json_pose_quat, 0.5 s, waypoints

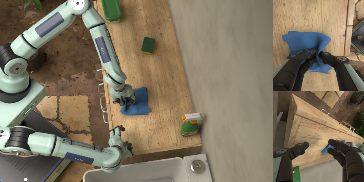R 646 297 882, -20 59 -78, -87 27 42, 60, tips 0 -42 176, 15 40 178, -15 40 178. L 521 468 846, 11 10 -99, -70 -70 -15, 0, tips 0 10 177, 15 -12 179, -15 -9 179. Camera 1002 -119 2509, -25 36 -90, 81 59 1
{"right": {"position": [0.646, 0.297, 0.882], "rotation": [0.080, -0.514, 0.793, 0.319], "gripper": 0.060, "thumb": [0.000, -0.042, 0.176], "index": [0.015, 0.040, 0.178], "middle": [-0.015, 0.040, 0.178]}, "left": {"position": [0.521, 0.468, 0.846], "rotation": [0.069, -0.922, 0.380, -0.029], "gripper": 0.000, "thumb": [0.000, 0.010, 0.177], "index": [0.015, -0.012, 0.179], "middle": [-0.015, -0.009, 0.179]}}

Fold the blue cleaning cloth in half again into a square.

{"right": {"middle": [-0.015, 0.041, 0.178]}, "left": {"position": [0.526, 0.473, 0.848], "rotation": [0.057, -0.923, 0.380, -0.024], "gripper": 0.006, "thumb": [0.000, 0.016, 0.177], "index": [0.015, -0.014, 0.178], "middle": [-0.015, -0.013, 0.178]}}
